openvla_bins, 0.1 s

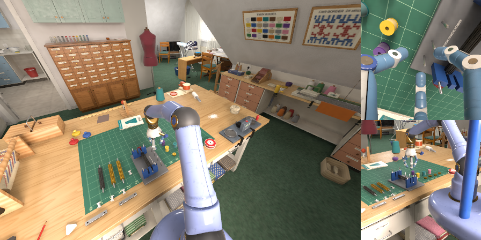R -159 156 862, 0 80 60, -88 29 -38, 44, tips 0 -30 146, 26 15 147, -26 15 147. Camera 750, 0 -80 -60

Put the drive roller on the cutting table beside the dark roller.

118 134 118 128 124 126 80 128 128 128 128 128 128 128 128 128
